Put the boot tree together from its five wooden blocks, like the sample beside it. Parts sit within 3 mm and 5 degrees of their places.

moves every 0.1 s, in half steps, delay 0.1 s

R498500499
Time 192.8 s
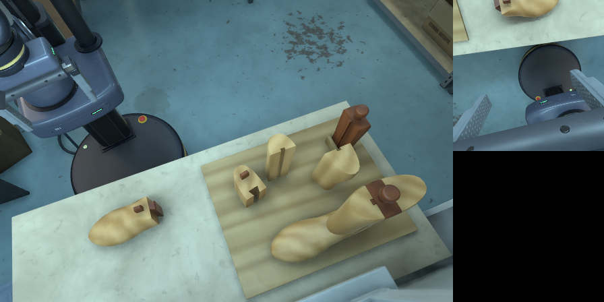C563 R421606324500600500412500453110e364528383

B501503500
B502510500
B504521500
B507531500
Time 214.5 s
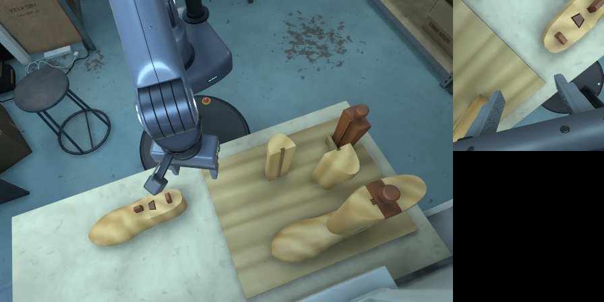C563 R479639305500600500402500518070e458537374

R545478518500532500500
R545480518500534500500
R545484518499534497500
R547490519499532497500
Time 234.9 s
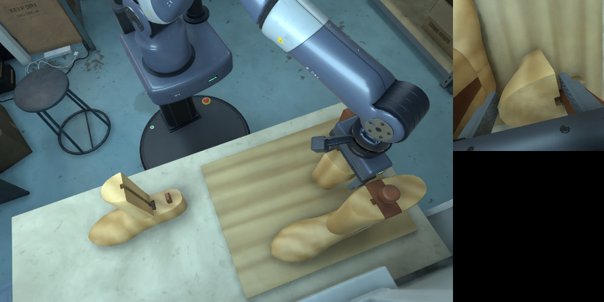C563 R555650309498600504462495592082e499562362

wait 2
R497498501500502500460
R497498501500502500460
R497498501500500500460
R499498502500500500460
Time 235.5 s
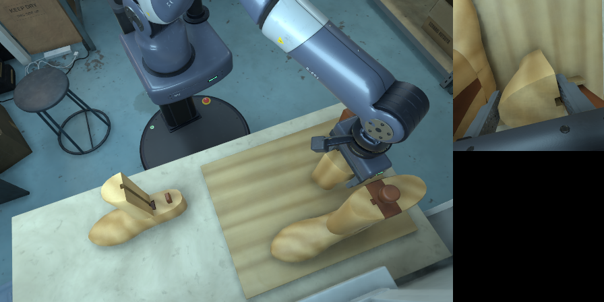C563 R555650308498600504463495593067e499562361

R499498502500500500490
R497498501498500499490
R497498501498500499490
hold
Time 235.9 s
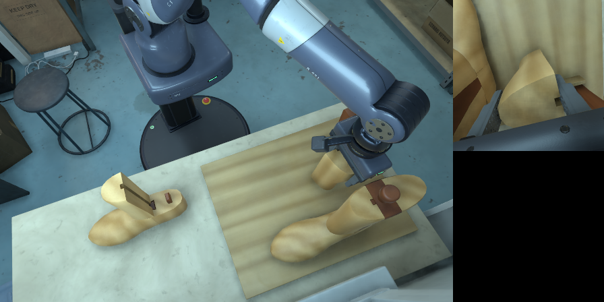C563 R555650309498600504463495593066e499562362

R497498501500500500500
hold
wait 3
R496496503
R496492503
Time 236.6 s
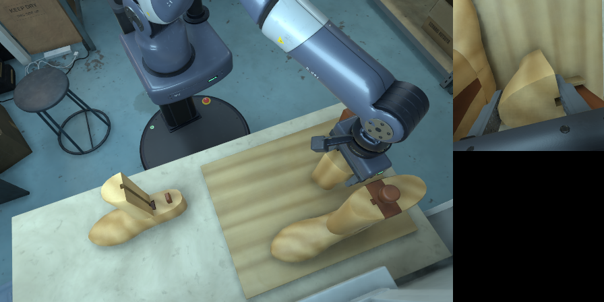C563 R555650309498600504463495593066e499562362

R495486504
R494480503
R491474504
R488468505
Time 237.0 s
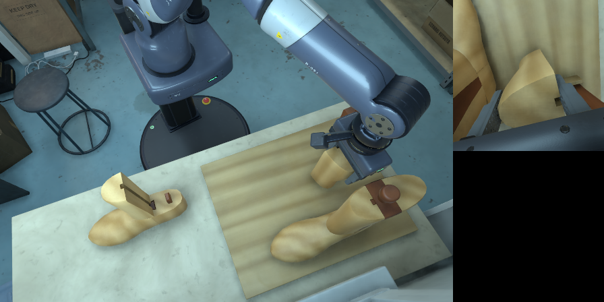C563 R554648309498600504463495593066e498560362

R484462505500498500500
R479462504500496500500
R466464504501492498500
R453470501501488498500
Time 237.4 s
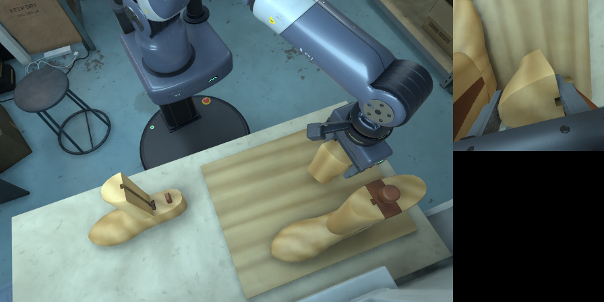C563 R551641310498600504461496592066e495556364

R444472498500484500500
R442472497500482500500
R437472497500480500500
R439472498500480500500
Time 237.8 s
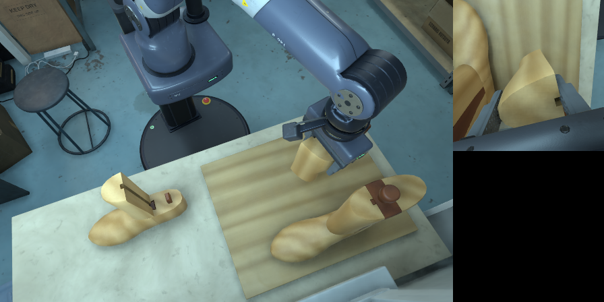C563 R539635309498600504450496586066e488550367

R441472499500482500500
R441472499502480501500
R440478496501476503500
R444486494499474502500
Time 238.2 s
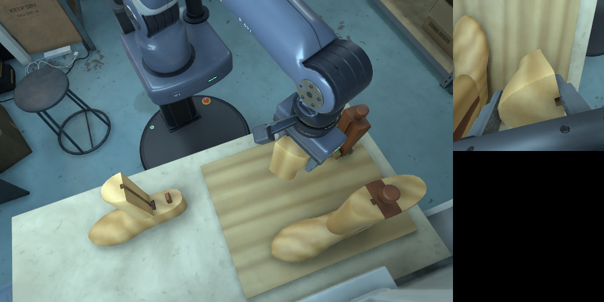C563 R527630309497600504437495577066e480544370

R444490494500470500500
R443490495500466500500
R446490495500468500500
R444490494500468500500
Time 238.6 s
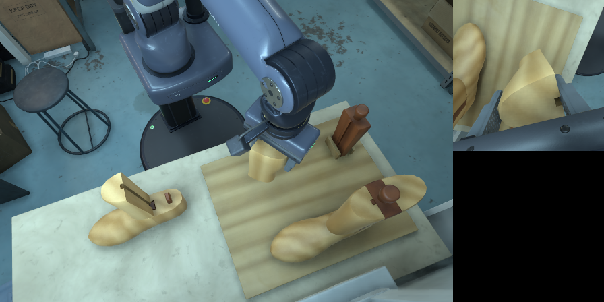C563 R515628307496600503420496560066e474541372

R444490494500468500500
R441490494500466500500
R441492494500466500500
R444492494500468500500
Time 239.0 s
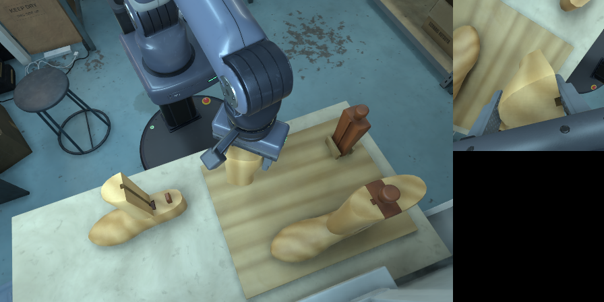C563 R503627306496600502408496539066e468538375

R442492493500466500500
R442492493500466500500
R444492494500468500500
R444490494501468503500
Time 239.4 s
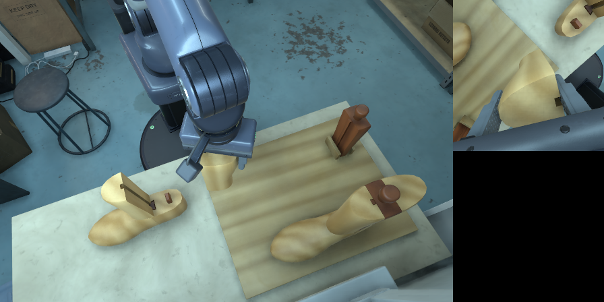C563 R491626304496600501401496515066e463536376

R444490494499466502500
R444492494500466500500
R443492495500466500500
R444492494500468500500
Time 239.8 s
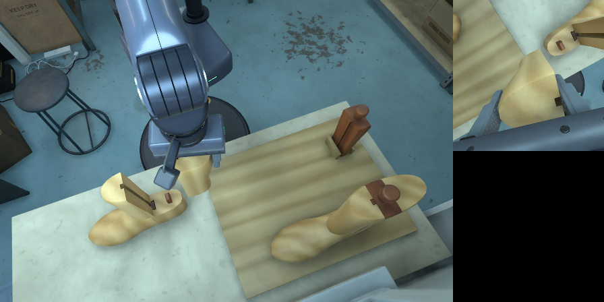C563 R479624303496600500401496489066e458535378

R447492493500472500500
R449494492499476502500
R454496492499484502500
R458498490500490500500
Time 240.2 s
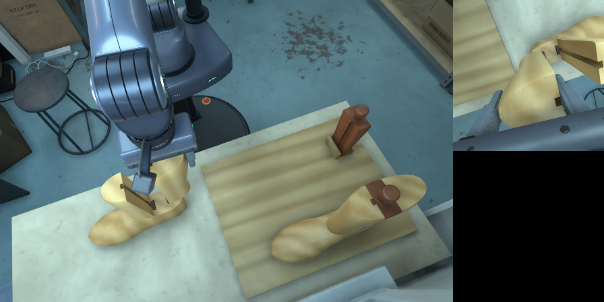C563 R468624301496600499405496470066e455534379

R468504491
R476508493
R486510497
R494512499
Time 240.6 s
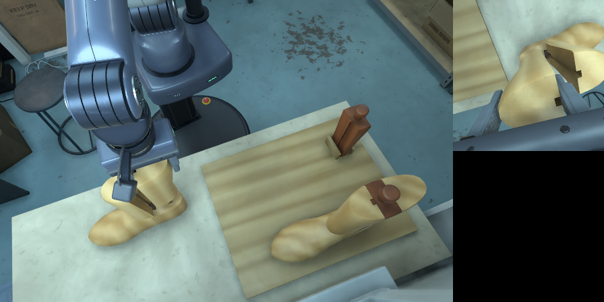C563 R461625299496600499406496467066e453535378

R497510501
R499504502
R499500502
hold
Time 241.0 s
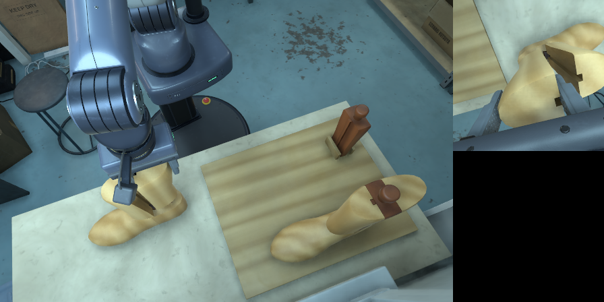C563 R461627299496600499406496467066e453535377

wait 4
R502498501
hold
hold
hold
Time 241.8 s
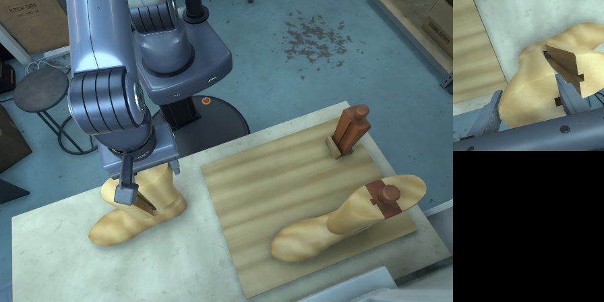C563 R461627299496600499406496467066e453535377

hold
R500500500
R498502499
R498502499
R498502499
R500504500
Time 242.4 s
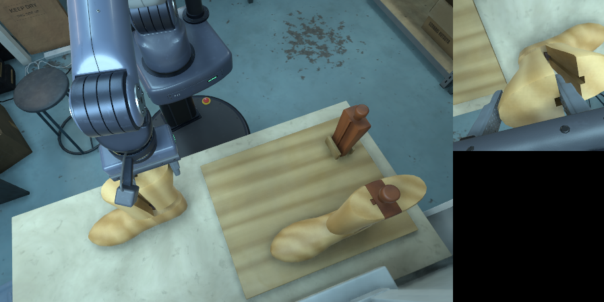C563 R461628299496600499406496467066e453535376

R499506502
R499506502
R499504502
R499504502
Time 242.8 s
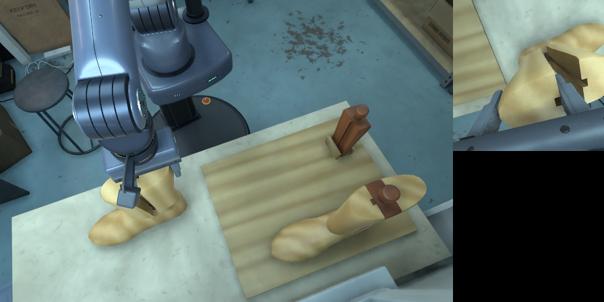C563 R461630299496600499406496467066e453536375

R499504502
R499504502
hold
hold
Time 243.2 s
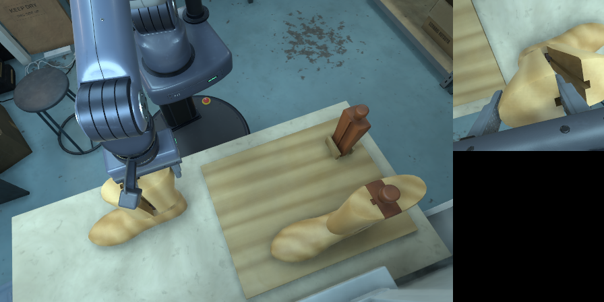C563 R461631299496600499406496467066e453536375

hold
R499500502
hold
R500502500
R500504500
R499504502
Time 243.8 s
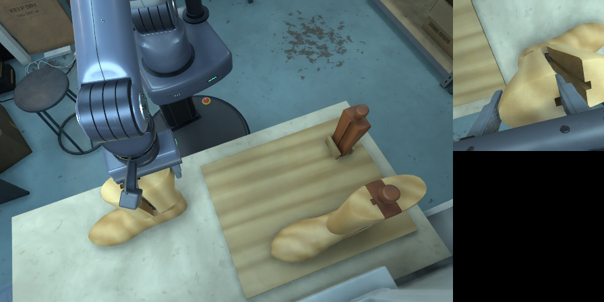C563 R461632299496600499406496467066e453536375

R499504502
R499506502
R501506503
R499506502
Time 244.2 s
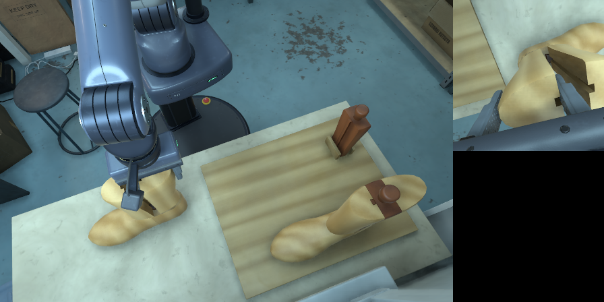C563 R461634299496600499406496467066e453536374

R499504502
R500502500
R500500500
hold
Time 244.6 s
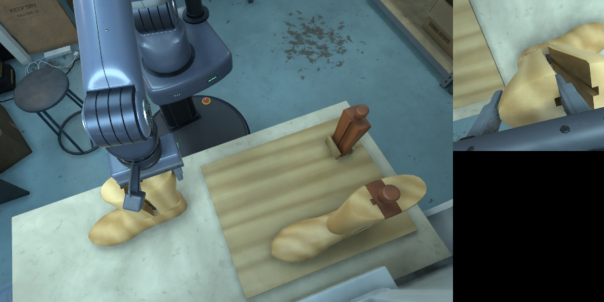C563 R461635299496600499406496467066e453536373

hold
R499500502500500500514
R499500502500500500511
hold
hold
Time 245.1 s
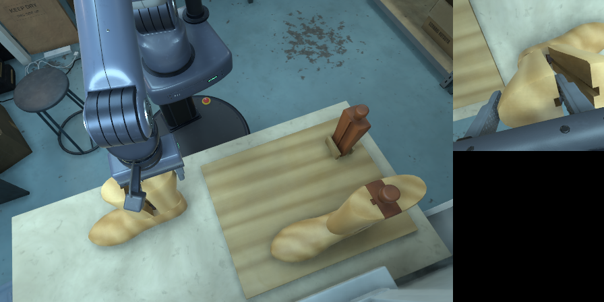C563 R461635299496600499406496467075e453537373

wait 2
R499494502500500500508
R500490500
R500480500
R502472501
